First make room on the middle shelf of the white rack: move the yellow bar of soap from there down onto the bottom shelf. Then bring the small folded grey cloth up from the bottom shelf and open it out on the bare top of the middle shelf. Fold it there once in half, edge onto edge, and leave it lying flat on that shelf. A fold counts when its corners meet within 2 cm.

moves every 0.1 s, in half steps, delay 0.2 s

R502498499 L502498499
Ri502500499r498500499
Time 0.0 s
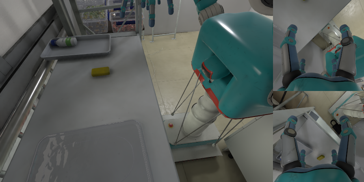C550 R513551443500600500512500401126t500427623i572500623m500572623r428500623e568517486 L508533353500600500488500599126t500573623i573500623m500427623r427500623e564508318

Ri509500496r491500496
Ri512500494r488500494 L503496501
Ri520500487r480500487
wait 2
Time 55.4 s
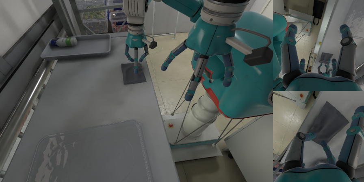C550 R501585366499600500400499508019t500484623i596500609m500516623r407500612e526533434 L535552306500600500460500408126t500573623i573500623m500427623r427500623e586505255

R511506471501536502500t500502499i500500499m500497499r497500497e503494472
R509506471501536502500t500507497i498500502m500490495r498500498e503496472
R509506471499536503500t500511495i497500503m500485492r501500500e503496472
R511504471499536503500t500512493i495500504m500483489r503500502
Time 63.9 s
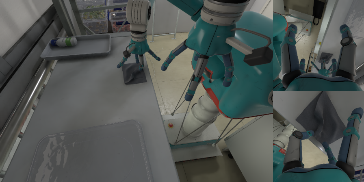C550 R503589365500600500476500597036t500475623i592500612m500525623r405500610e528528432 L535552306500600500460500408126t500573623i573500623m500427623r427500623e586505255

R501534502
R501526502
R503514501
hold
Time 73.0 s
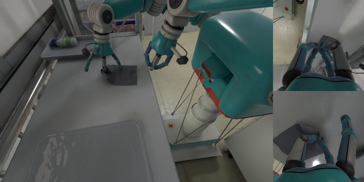C550 R464591360488598483475514596000t500492621i575500622m500504619r425500622e523543419 L513573342469595509468498405007t500513621i507500621m500493621r493500621e569502281

L486516520502500506500t500485492i479500484m500523483r521500484
L486516520502500506500t500502501i501500501m500500501r499500501
L487518519502500506500t500503502i501500501m500501500r499500501
L487518517500500506500t500502503i506500503m500496502r494500503
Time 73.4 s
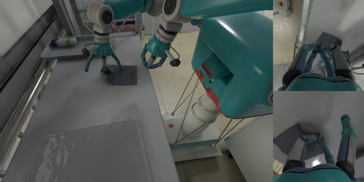C550 R464591360488598483475514596000t500492621i575500622m500504619r425500622e523543419 L509577346465593510469498405002t500508620i506500620m500493622r494500620e567503285

L486518515t500499500i498500499m500504498r502500499
L484518516501500504500t500500501i503500501m500498500r497500501
L484518516502500506500r498500501
L484518516502500506500
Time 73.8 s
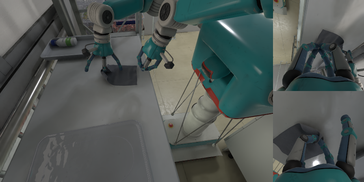C550 R464591360488598483475514596000t500492621i575500622m500504619r425500622e523543419 L506582350462592510469497405006t500510622i508500622m500491623r492500622e564505290

L487520517502500506500
L486520515
L486518515501500504500
L484518516502500506500
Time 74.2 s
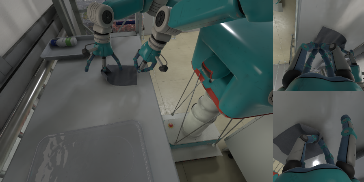C550 R464591360488598483475514596000t500492621i575500622m500504619r425500622e523543419 L502587354459591511469497405008t500511623i511500623m500489623r490500623e561507295

L486518515502500506500
L486518515501500504500
L486516515501500504500
L492510509
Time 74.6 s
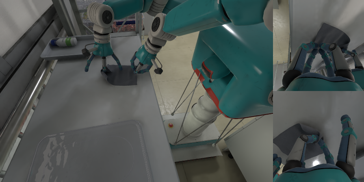C550 R464591360488598483475514596000t500492621i575500622m500504619r425500622e523543419 L498591357456589512469498405008t500511623i511500623m500489623r490500623e559509299

hold
hold
L496502501
L491506503
L489508504
